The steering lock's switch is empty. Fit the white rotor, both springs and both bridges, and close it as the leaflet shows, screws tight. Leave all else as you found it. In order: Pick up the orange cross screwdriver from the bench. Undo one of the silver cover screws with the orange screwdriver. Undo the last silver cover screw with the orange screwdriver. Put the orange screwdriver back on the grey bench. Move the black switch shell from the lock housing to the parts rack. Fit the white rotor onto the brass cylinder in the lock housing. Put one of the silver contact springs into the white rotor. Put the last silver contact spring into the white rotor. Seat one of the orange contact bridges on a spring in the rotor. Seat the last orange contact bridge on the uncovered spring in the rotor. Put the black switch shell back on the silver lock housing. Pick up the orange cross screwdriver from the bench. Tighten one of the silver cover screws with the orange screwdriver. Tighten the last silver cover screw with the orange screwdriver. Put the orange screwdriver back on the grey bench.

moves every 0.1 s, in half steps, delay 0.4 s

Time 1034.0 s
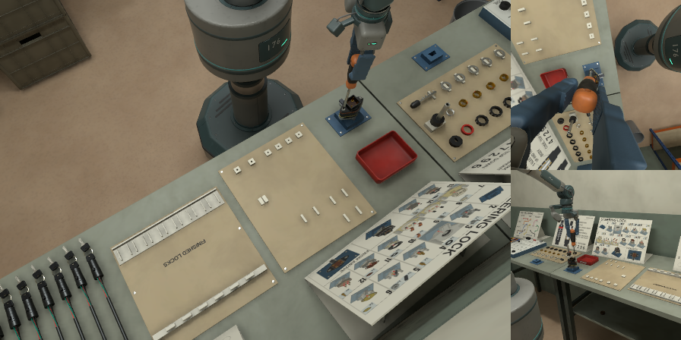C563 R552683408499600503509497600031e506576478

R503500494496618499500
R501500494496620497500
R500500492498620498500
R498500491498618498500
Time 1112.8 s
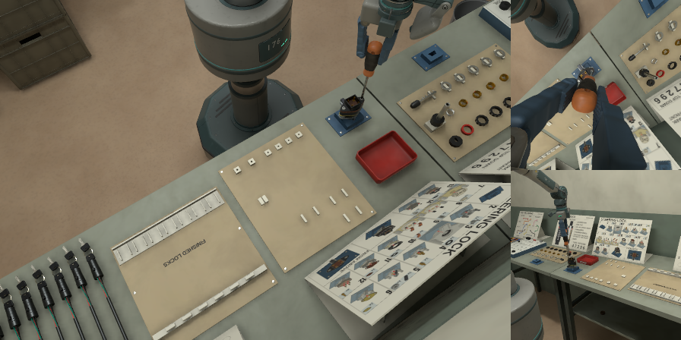C563 R566684412503600498589496455031e510577479

R496500499500520502500
R496500501500522500500
R496500501500522500500
R500498502500500500500
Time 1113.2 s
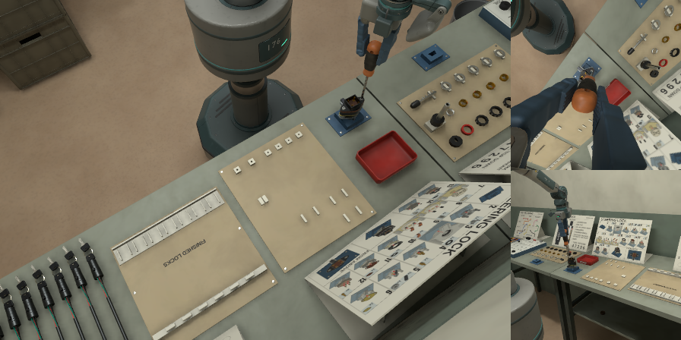C563 R566684412503600497582496443031e510576479

hold
hold
hold
hold
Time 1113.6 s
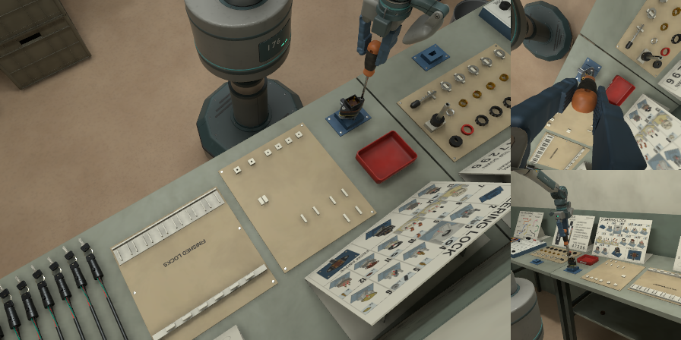C563 R566684411502600497573496432031e510576479

hold
R494476499
R483456495
R449452480496502501500
R416462462493504503500
R394470449493504503500
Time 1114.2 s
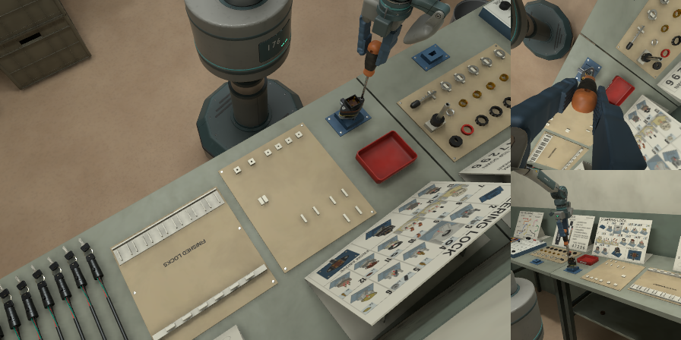C563 R566684411502600497575496434031e510577479

R386478446493506503500
R382486447491506504500
R382492447491506506500
R382496447493506507500
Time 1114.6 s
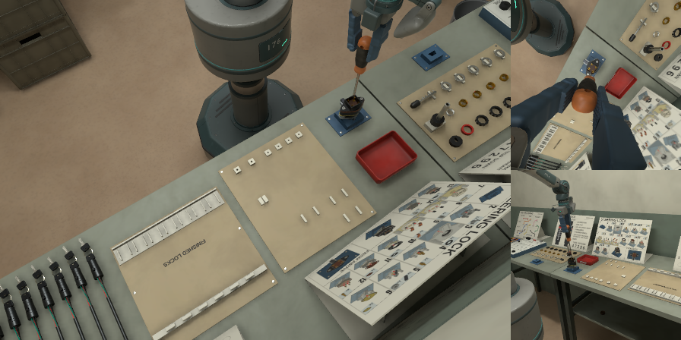C563 R556675406502600494574495433031e504574482

R382498445493506507500
R382498445493504507500
R382496447493504507500
R382498447493506507500
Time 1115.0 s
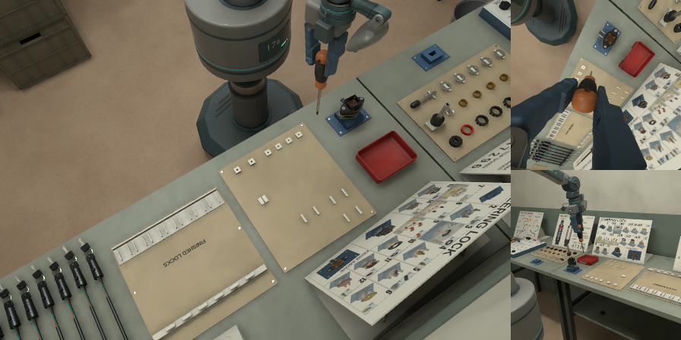C563 R531672394500599489572492431031e496573482

R382498447493506507500
R382498447493506507500
R382498447492506509500
R382498447494504509500
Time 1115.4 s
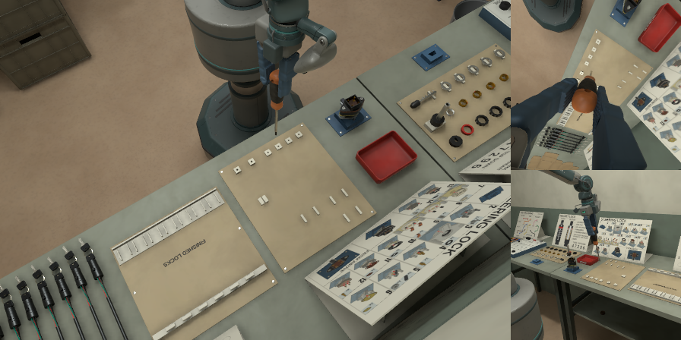C563 R506672382496599485570491429031e491574478

R382498447494504509500
R384508447494506509500
R388522448494506509500
R395546451494506511500
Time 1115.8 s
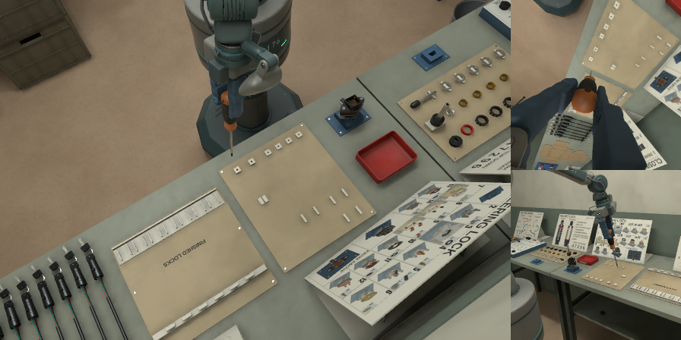C563 R480672369492598480567491426031e485576471

R402566457496504511500
R416578462496504511500
R427582468496504509500
R446576475497504507500
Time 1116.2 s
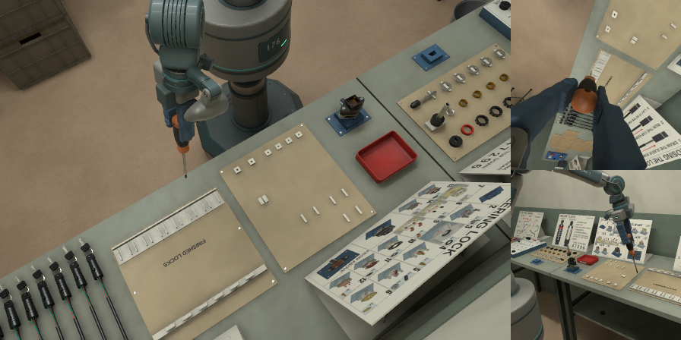C563 R455675357486596478564492424031e477581461

R463566483
R481550490
R494536499
R516526513502500498500
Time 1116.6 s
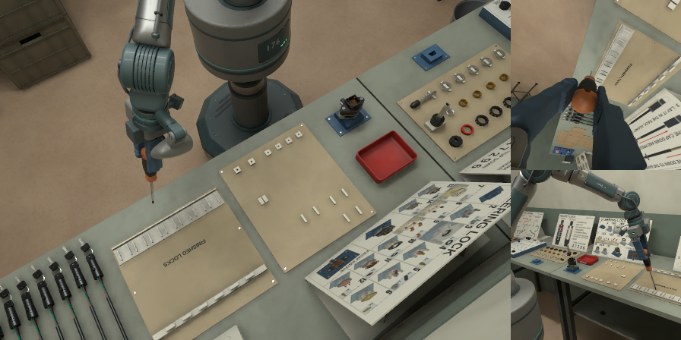C563 R436691348478595476562495422031e470591448

R534526527505498493500
R550534538510498490500
R556542545515500487500
R558552548518500483500
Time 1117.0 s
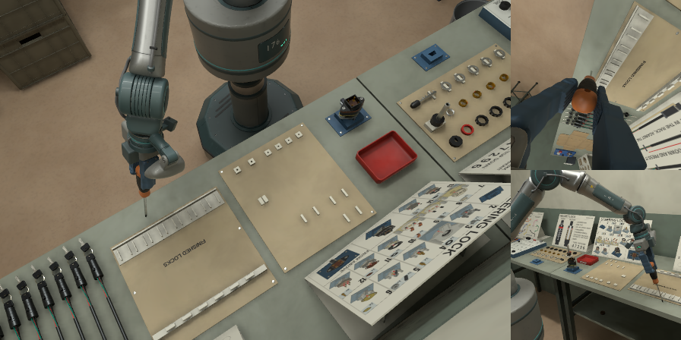C563 R431703345476594476561495421031e467597442

R558558548518500481500
R553560543518502483500
R548560538518502483500
R540558534515502485500
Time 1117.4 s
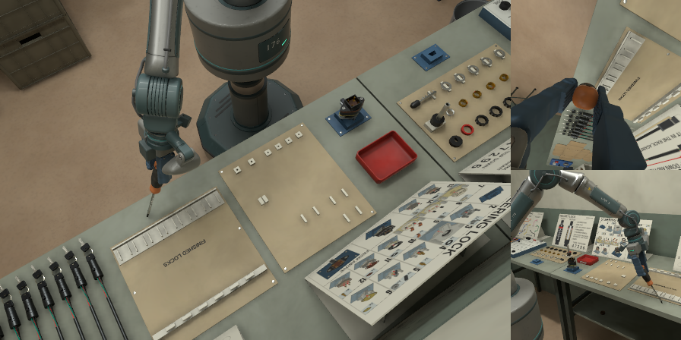C563 R440709352481596481562497422031e469596442

R528550524510502488500
R507528507505502495500
R483506491495502505500
R464496477487500514500
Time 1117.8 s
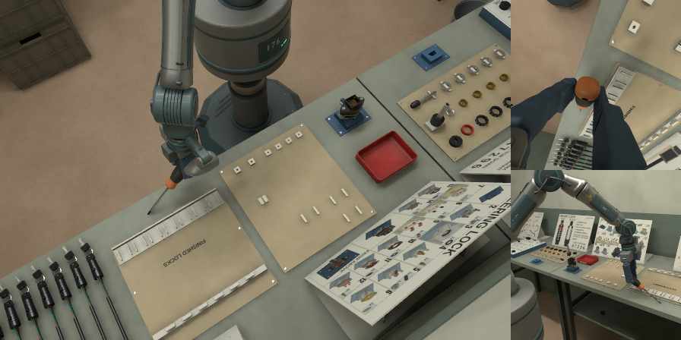C563 R451722360491599492561499421031e471599439

R451496466482500521500
R443506457483500523500
R438518452484500521500
R443522457486500518500
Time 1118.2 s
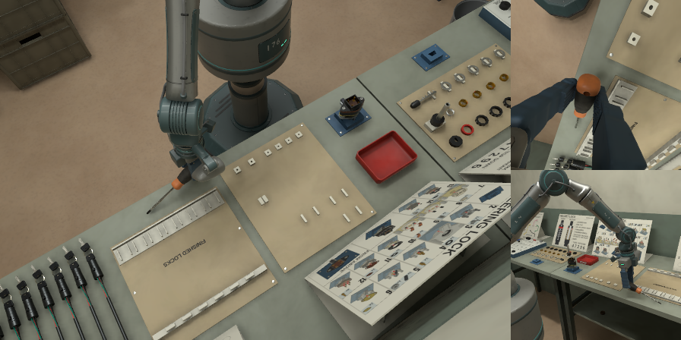C563 R453729362493600495560500420031e470602436

R453520467490500512500
R469518480492500509500
R484516489
R493506495
